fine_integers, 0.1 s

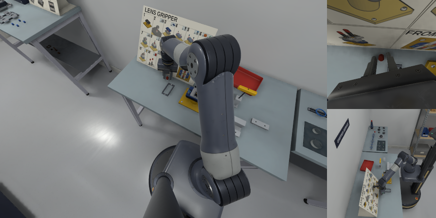R 448 419 16, 1 0 -100, 35 -94 0, 30. Base. Head 30 64. Camera -5 186 611, 38 22 -90, 50 -87 0
44817,41939,1610,30909,5526,154,2967,0,0,0,5253,11181

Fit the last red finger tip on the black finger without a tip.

44804,41959,1628,30910,5529,168,0,-6,15,0,5230,11170
